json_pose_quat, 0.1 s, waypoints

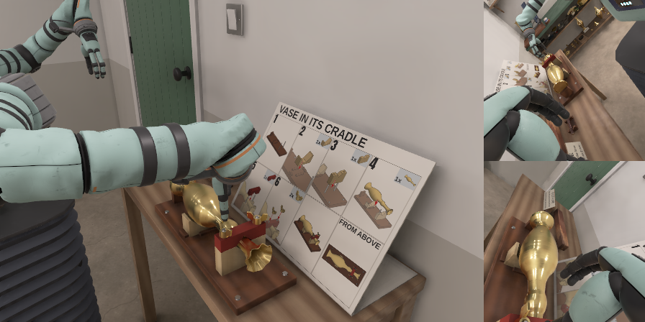R 309 -512 165, 7 8 -99, 68 73 10, 59, tips 13 4 104, 18 75 105, 3 75 105. L 400 127 302, 0 0 -100, 13 99 0, 55, tips 13 -5 105, 18 -72 105, 3 -73 105. Base. Camera -75 -920 522, 65 62 -44, 69 -73 0
{"right": {"position": [0.309, -0.512, 0.165], "rotation": [0.016, 0.364, 0.930, 0.048], "gripper": 0.059, "thumb": [0.013, 0.004, 0.104], "index": [0.018, 0.075, 0.105], "middle": [0.003, 0.075, 0.105]}, "left": {"position": [0.400, 0.127, 0.302], "rotation": [0.000, -0.063, -0.998, -0.001], "gripper": 0.055, "thumb": [0.013, -0.005, 0.105], "index": [0.018, -0.072, 0.105], "middle": [0.003, -0.073, 0.105]}, "base": [0.000, 0.000, 0.000]}

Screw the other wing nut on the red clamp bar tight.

{"right": {"position": [0.306, -0.515, 0.161], "rotation": [0.011, 0.479, 0.877, 0.034], "gripper": 0.038, "thumb": [0.013, 0.017, 0.104], "index": [0.018, 0.063, 0.105], "middle": [0.003, 0.063, 0.105]}, "left": {"rotation": [-0.002, -0.063, -0.998, -0.001], "gripper": 0.054, "thumb": [0.013, -0.005, 0.104], "middle": [0.003, -0.072, 0.105]}}
